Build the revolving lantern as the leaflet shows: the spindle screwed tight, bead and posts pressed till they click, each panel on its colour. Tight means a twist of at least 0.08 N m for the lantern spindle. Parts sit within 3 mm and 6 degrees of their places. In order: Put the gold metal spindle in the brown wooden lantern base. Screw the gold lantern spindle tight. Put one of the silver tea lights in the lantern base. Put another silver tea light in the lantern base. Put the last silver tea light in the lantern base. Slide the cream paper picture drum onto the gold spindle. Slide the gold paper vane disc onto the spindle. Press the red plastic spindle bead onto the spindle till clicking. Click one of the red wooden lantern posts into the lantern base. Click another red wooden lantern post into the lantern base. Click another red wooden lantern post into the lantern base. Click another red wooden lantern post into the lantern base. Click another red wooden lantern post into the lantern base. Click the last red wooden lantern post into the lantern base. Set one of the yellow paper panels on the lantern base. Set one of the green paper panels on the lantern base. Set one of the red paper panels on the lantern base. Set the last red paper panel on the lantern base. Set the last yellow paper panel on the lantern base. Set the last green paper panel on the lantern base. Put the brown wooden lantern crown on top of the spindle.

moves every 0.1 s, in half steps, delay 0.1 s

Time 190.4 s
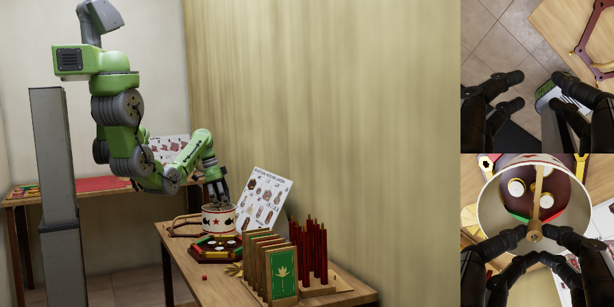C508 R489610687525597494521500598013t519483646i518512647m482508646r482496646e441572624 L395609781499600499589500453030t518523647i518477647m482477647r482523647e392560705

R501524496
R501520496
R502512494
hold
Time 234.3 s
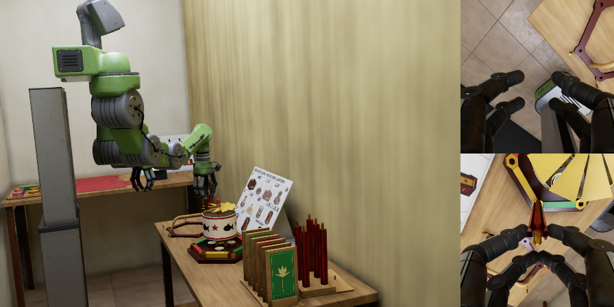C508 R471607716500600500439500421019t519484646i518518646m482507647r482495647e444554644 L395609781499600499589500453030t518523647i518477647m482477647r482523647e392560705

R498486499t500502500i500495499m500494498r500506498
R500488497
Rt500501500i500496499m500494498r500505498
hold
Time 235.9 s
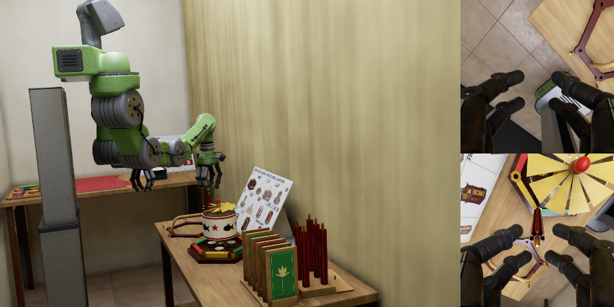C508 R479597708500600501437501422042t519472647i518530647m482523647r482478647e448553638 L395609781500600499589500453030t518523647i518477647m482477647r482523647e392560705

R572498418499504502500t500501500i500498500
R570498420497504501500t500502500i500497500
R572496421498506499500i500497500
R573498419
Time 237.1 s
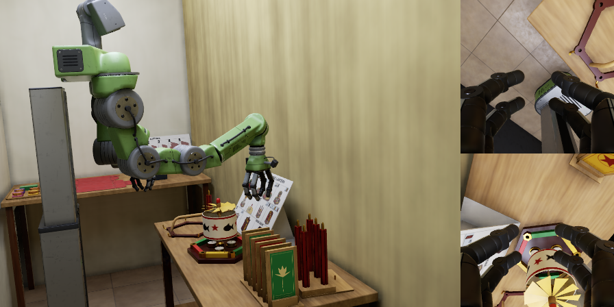C508 R526597656500600500430500429040t519472647i518528647m482528647r482472647e466554613 L395609781499600499589500453030t518523647i518477647m482477647r482523647e392560705

R569496411500504500500
R569500414500504497500
R570502417500506497500
R569504419
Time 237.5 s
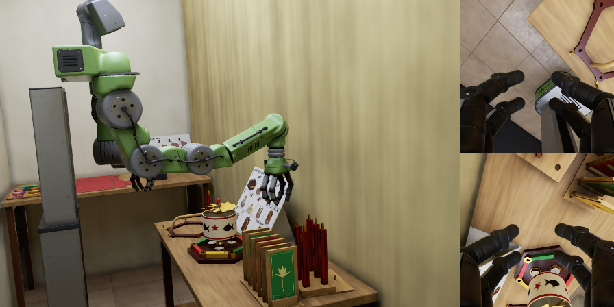C508 R542597638500600500428500431040t519472647i518528647m482528647r482472647e475552606 L395609781499600499589500453030t518523647i518477647m482477647r482523647e392560705

R566504419500504500500
R552506432
R540510445500502497500
R523520467500502497500
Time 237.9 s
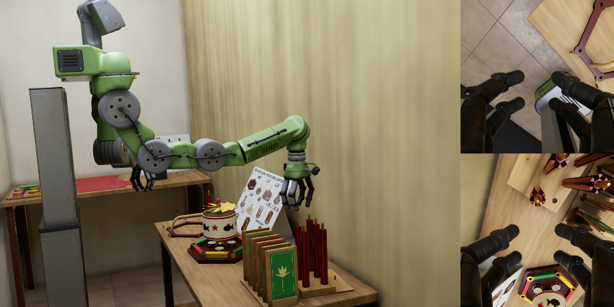C508 R555599623499600500426499433040t519472647i518528647m482528647r482472647e483548600 L395609781499600499589500453030t518523647i518477647m482477647r482523647e392560706

R509528484
R502522494
R501512496
R501504496
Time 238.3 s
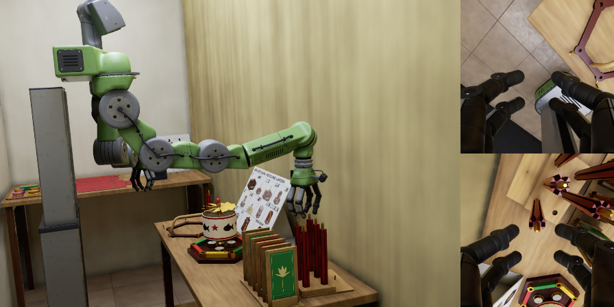C508 R558604620499600500425500434040t519472647i518528647m482528647r482472647e484550599 L395609781499600499589500453030t518523647i518477647m482477647r482523647e392560706

hold
hold
hold
R497510501500502500500t500506500i500495500m500495500r500506500
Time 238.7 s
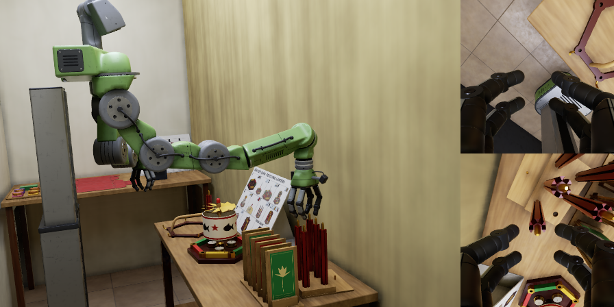C508 R558604620500600500425500434040t519472647i518528647m482528647r482472647e484550599 L395609781499600499589500453030t518523647i518477647m482477647r482523647e392560706

R497522501
R497526501t500506500i500495500m500495500r500506500
R498520499t500506500i500495500m500495500r500506500
R498510499t500505500i500495500m500495500r500506500
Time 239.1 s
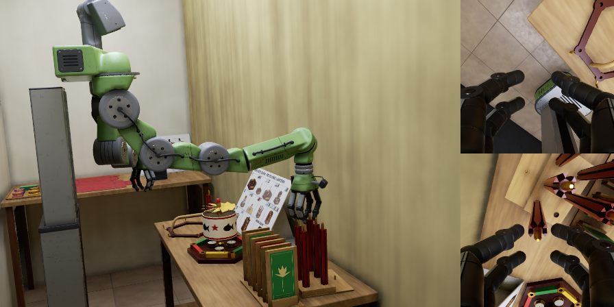C508 R558609620499600500425500434027t519480647i518523647m482523647r482479647e484552600 L395609781499600499589500453030t518523647i518477647m482477647r482523647e392560706

R498504496t500506500i500495500m500495500r500506500
Rt500506500i500495500m500495500r500506500
Rt500501500i500499500m500495500r500506500
Rm500495500r500506499
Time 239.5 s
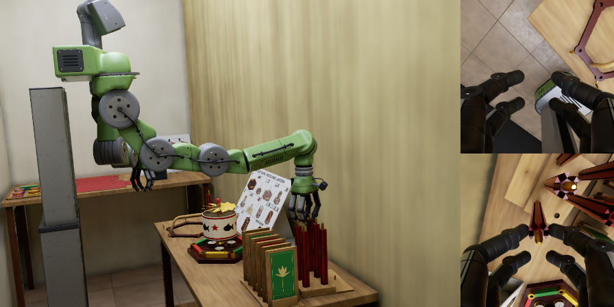C508 R558610620500600500425500434020t519484647i518520647m482517647r482486647e484552599 L395609781499600499589500453030t518523647i518477647m482477647r482523647e392560706

Rm500495500r500506499
Rm500495500r500506499
Rm500495500r500505500
Rm500495500r500504500
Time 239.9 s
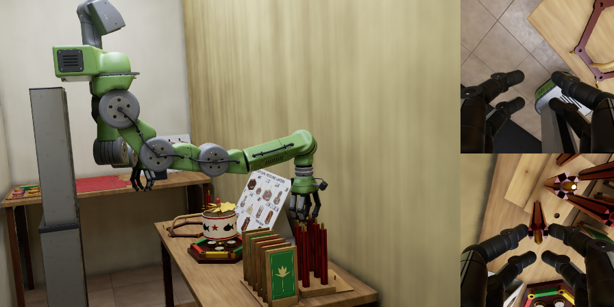C508 R558610620500600500425500434021t519483647i518520647m482511647r482492646e484552599 L395609781499600499589500453030t518523647i518477647m482477647r482523647e392560706

Rm500495500r500504500
Rm500495500
Rt500505498i500493498m500495498r500505498
Rt500511496i500485494m500487493r500512493
Rt500516494i500478491m500480489r500520489
Rt500516494i500478491m500480489r500520489
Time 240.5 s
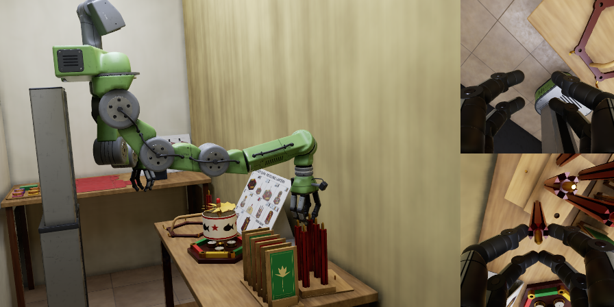C508 R558610620500600500425500434018t519485647i518518646m482507646r482495646e484552599 L395609781499600499589500453030t518523647i518477647m482477647r482523647e392560706

Rt500515493i500477491
hold
R498496499
R498490499
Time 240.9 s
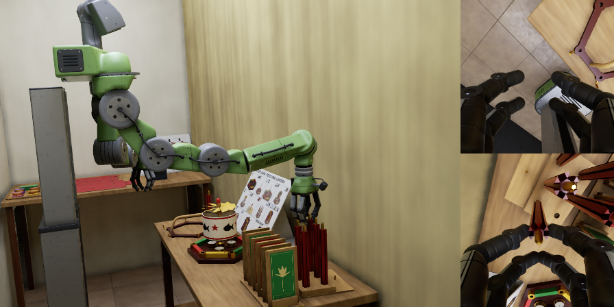C508 R558610620500600500425500434017t519486646i518518647m482506646r482496646e484552599 L395609781499600499589500453030t518523647i518477647m482477647r482523647e392560706

R498482499
R498470499
R497460498
R498456496
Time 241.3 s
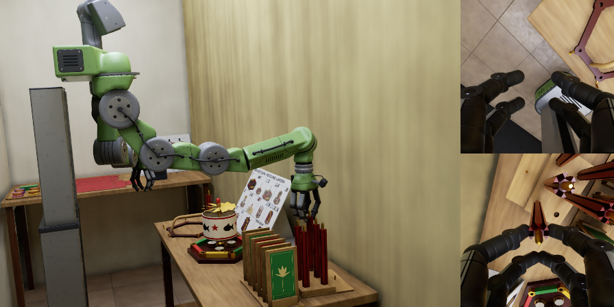C508 R558605620500600500425500434017t519486646i518518647m482506646r482496646e484550600 L395609781499600499589500453030t518523647i518477647m482477647r482523647e392560706

R500462497
R500476497
hold
hold
